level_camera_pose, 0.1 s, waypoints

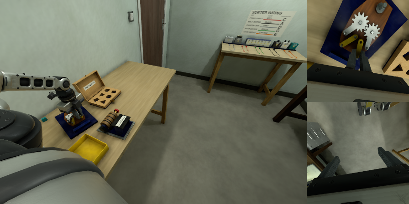R 392 72 -35, 0 100 0, -82 0 57, 110. L -411 492 442, 0 100 0, 31 0 95, 12. Base. Head 34 42. Camera 539, 0 66 75, 100 0 0
R598518241500600500418500557110 L397623360500600500531500595012 B500500500 E500500

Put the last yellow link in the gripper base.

L397623360500600500531500595000 B499500500 E500499
